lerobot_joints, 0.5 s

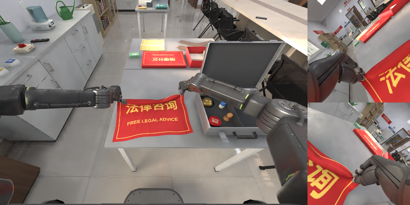R joints 69 37 -85 77 49 -45 41, 652 -167 843, 5 1 -100, 97 23 6, 0, tips 12 31 106, 19 40 105, 6 41 107, -8 34 48, -18 34 44. L joints 92 48 -118 112 23 -56 95, 571 184 892, 24 0 -97, -97 0 -24, 0, tips 12 -30 105, 19 -38 104, 6 -40 106, -8 -36 47, -18 -35 42. Torso joints 712. Base. Head 0 50. Camera 132 0 1378, 64 0 -77, 0 -100 0
{"right_j1.pos": 69.0, "right_j2.pos": 36.7, "right_j3.pos": -85.2, "right_j4.pos": 77.5, "right_j5.pos": 49.3, "right_j6.pos": -45.0, "right_j7.pos": 41.0, "right_grip.pos": 0, "right_thumb_x.pos": 12.4, "right_thumb_y.pos": 30.8, "right_thumb_z.pos": 105.7, "right_index_x.pos": 19.1, "right_index_y.pos": 40.4, "right_index_z.pos": 105.0, "right_middle_x.pos": 6.2, "right_middle_y.pos": 41.2, "right_middle_z.pos": 107.0, "right_ring_x.pos": -8.1, "right_ring_y.pos": 34.3, "right_ring_z.pos": 48.1, "right_little_x.pos": -18.2, "right_little_y.pos": 34.3, "right_little_z.pos": 43.8, "left_j1.pos": 92.3, "left_j2.pos": 48.3, "left_j3.pos": -117.7, "left_j4.pos": 111.5, "left_j5.pos": 23.3, "left_j6.pos": -55.5, "left_j7.pos": 95.4, "left_grip.pos": 0, "left_thumb_x.pos": 12.2, "left_thumb_y.pos": -30.4, "left_thumb_z.pos": 105.5, "left_index_x.pos": 19.3, "left_index_y.pos": -38.5, "left_index_z.pos": 104.3, "left_middle_x.pos": 5.7, "left_middle_y.pos": -40.1, "left_middle_z.pos": 105.7, "left_ring_x.pos": -8.1, "left_ring_y.pos": -35.6, "left_ring_z.pos": 47.0, "left_little_x.pos": -18.2, "left_little_y.pos": -35.0, "left_little_z.pos": 42.5, "t1.pos": 712.0, "forward.pos": 0.0, "left.pos": 0.0, "turn_left.pos": 0.0, "pan.pos": 0.0, "tilt.pos": 49.9}

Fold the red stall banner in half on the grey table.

{"right_j1.pos": 68.7, "right_j2.pos": 39.1, "right_j3.pos": -84.6, "right_j4.pos": 82.0, "right_j5.pos": 46.3, "right_j6.pos": -46.9, "right_j7.pos": 45.1, "right_grip.pos": 1, "right_thumb_x.pos": 14.4, "right_thumb_y.pos": 54.8, "right_thumb_z.pos": 96.2, "right_index_x.pos": 16.8, "right_index_y.pos": 30.9, "right_index_z.pos": 100.2, "right_middle_x.pos": 3.9, "right_middle_y.pos": 29.8, "right_middle_z.pos": 99.7, "right_ring_x.pos": -9.1, "right_ring_y.pos": 36.0, "right_ring_z.pos": 46.3, "right_little_x.pos": -18.1, "right_little_y.pos": 34.6, "right_little_z.pos": 42.8, "left_j1.pos": 92.3, "left_j2.pos": 48.3, "left_j3.pos": -117.7, "left_j4.pos": 111.5, "left_j5.pos": 23.3, "left_j6.pos": -55.6, "left_j7.pos": 95.4, "left_grip.pos": 0, "left_thumb_x.pos": 15.2, "left_thumb_y.pos": -57.6, "left_thumb_z.pos": 93.5, "left_index_x.pos": 16.1, "left_index_y.pos": -28.8, "left_index_z.pos": 99.4, "left_middle_x.pos": 3.6, "left_middle_y.pos": -28.7, "left_middle_z.pos": 98.9, "left_ring_x.pos": -8.3, "left_ring_y.pos": -35.5, "left_ring_z.pos": 47.0, "left_little_x.pos": -17.7, "left_little_y.pos": -34.2, "left_little_z.pos": 43.1, "t1.pos": 712.0, "forward.pos": 0.0, "left.pos": 0.0, "turn_left.pos": 0.0, "pan.pos": 0.0, "tilt.pos": 49.9}
